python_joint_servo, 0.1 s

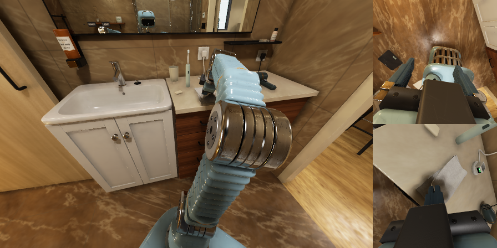R joints 63 -22 1 94 2 51 -88, 249 -634 901, 42 -49 -76, 20 -77 61, 2. L joints -21 7 0 79 -19 101 19, 425 203 892, 0 0 -100, 0 -100 0, 94. Torso joints 255. Camera 16 -74 1170, 41 -66 -63, -85 -52 0
right.servo_j([1.094, -0.381, 0.014, 1.638, 0.041, 0.893, -1.532])
right.gripper.move(0.002)
left.servo_j([-0.372, 0.124, 0.007, 1.371, -0.332, 1.771, 0.334])
left.gripper.move(0.094)
torso.move(0.255)

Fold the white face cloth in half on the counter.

right.servo_j([1.067, -0.424, 0.008, 1.724, 0.011, 0.801, -1.611])
right.gripper.move(0.001)
